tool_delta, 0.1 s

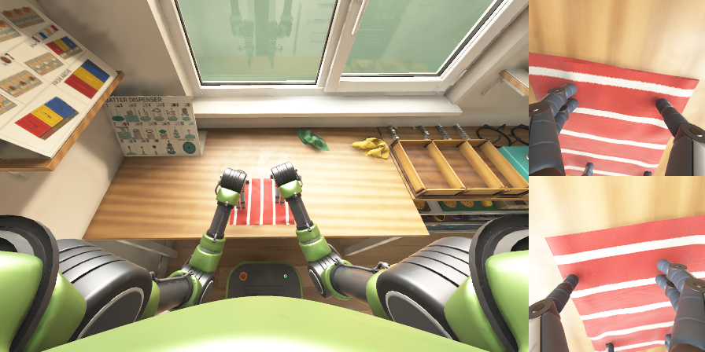R 71 748 385, 0 100 -7, -4 -7 -100, 109, tips 0 -64 145, 12 63 146, -12 62 146. L -105 748 359, 0 100 -7, -3 7 100, 110, tips 0 64 145, 12 -63 147, -12 -63 147. Base. Head 0 58. Camera 1549, 0 85 53, 100 0 0

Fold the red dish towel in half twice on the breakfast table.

R500501495500500500501t500499500i500500500m500500500 L500499496501500500501t500501500i500500500m500500500 B500500500
